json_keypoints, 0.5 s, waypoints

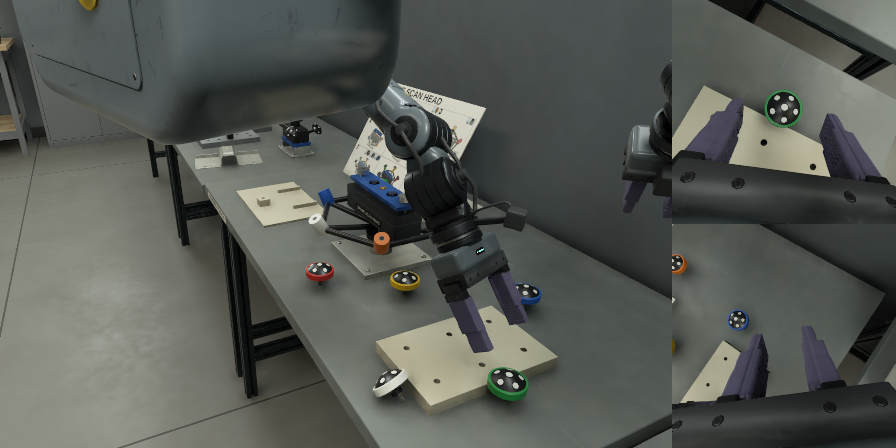R 529 -186 266, 51 26 -82, 45 -89 0, 36. L 344 -101 107, 2 -58 -81, -100 -3 0, 78. Base. Camera -193 -383 531, 59 68 -43, 75 -66 0
{"right": {"points": [467.7, -216.4, 364.1, 516.7, -160.6, 265.8, 541.9, -210.6, 265.9]}, "left": {"points": [341.6, -31.3, 204.5, 294.6, -102.7, 107.1, 392.8, -100.0, 107.3]}, "base": [0.0, 0.0, 0.000]}

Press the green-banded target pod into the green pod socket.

{"right": {"points": [467.2, -215.7, 363.7, 516.3, -159.9, 265.4, 541.4, -209.9, 265.5]}, "left": {"points": [337.6, -38.0, 200.1, 290.8, -110.1, 103.0, 389.0, -107.4, 103.3]}, "base": [0.0, 0.2, 0.000]}
